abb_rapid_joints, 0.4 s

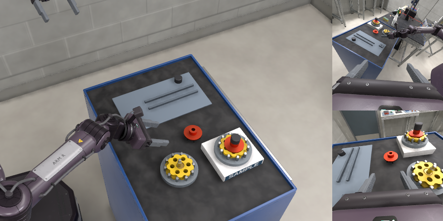R joints 72 71 -89 113 -22 -37 -77, 611 -269 54, 82 5 -57, 6 -100 0, 70. L joints 23 85 4 129 -56 37 -81, 410 161 269, 24 -81 -54, -87 -43 26, 110. Torso joints 774. Base. Camera 375 -960 1055, 22 60 -77, 94 -34 1
T_ROB_R: MoveAbsJ [72.5,71.2,-89.2,113.4,-22.4,-37.0,-77.4], vmax, fine, tool0;
T_ROB_R: g_MoveTo 69.7;
T_ROB_L: MoveAbsJ [23.1,84.9,4.4,129.2,-55.9,37.3,-80.9], vmax, fine, tool0;
T_ROB_L: g_MoveTo 110.0;
Set_torso [774.0];
Set_base [0.0,0.0,0.0];

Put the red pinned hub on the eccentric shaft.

T_ROB_R: MoveAbsJ [72.0,57.1,-83.8,105.5,-38.1,-54.6,-57.9], vmax, fine, tool0;
T_ROB_L: MoveAbsJ [23.0,84.7,4.7,129.3,-56.1,37.3,-80.8], vmax, fine, tool0;
Set_base [0.1,0.0,0.0];
